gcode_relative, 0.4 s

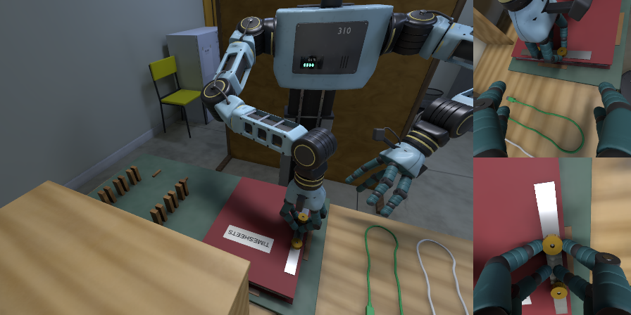R 510 -58 54, 0 0 -100, 34 94 0, 20, tips 18 -17 131, 19 18 131, -19 8 128, -19 -8 128. L 477 81 139, 33 -60 -73, -93 -5 -37, 112, tips 18 66 131, 19 -66 131, -19 -67 131, -19 66 131. Base. Camera 901 -129 519, -80 -17 -57, -18 98 -5

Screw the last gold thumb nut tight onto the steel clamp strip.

T1 G91 G1 X0.5 Y7.6 Z-0.4 A0.0 B0.1 C23.2 S18.9
T1 M100 (thumb) -0.2 -5.6 2.0
T1 M100 (index) 0.0 10.3 3.3
T1 M100 (middle) 0.0 -1.0 -0.3
T1 M100 (ring) 0.0 0.5 0.5
